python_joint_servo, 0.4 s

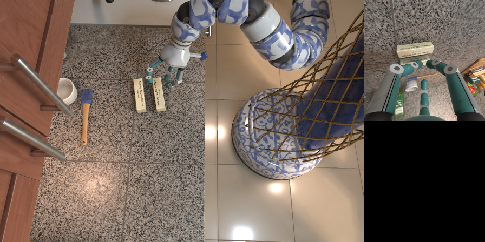R joints -20 12 -34 32 111 40 99, 666 140 115, 30 33 -89, 27 87 41, 34, tips 0 -13 147, 11 6 147, -42 24 146. Torso joints 601. Camera 602 582 967, 1 -34 -94, -100 -3 0
arm.servo_j([-0.342, 0.207, -0.598, 0.553, 1.944, 0.693, 1.734])
arm.gripper.move(0.034)
arm.move_thumb(0.000, -0.013, 0.147)
arm.move_index(0.011, 0.006, 0.147)
arm.move_middle(-0.042, 0.024, 0.146)
torso.move(0.601)

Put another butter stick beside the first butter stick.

arm.servo_j([-0.342, 0.208, -0.602, 0.553, 1.935, 0.693, 1.733])
arm.gripper.move(0.033)
